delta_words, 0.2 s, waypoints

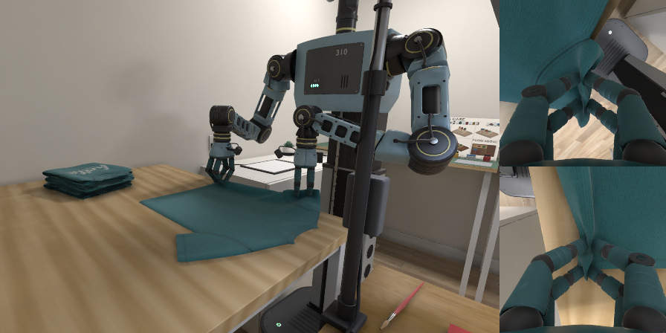R -90 246 928, 0 100 0, -68 0 -74, 0, tips 19 -1 130, 19 16 129, -19 11 128, -19 -5 128. L 168 238 788, 1 100 0, 18 0 98, 0, tips 19 7 131, 19 -9 131, -19 -6 127, -19 11 128. Base. Camera 1114, 1 21 98, 100 -4 0

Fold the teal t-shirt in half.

R right 10 down 1 away 12 tipaway 0 close 1t500524483i500462476m500468479r500531477 L right 11 away 11 tipaway 0t500472481i500540469m500530478r500468477 B500500500
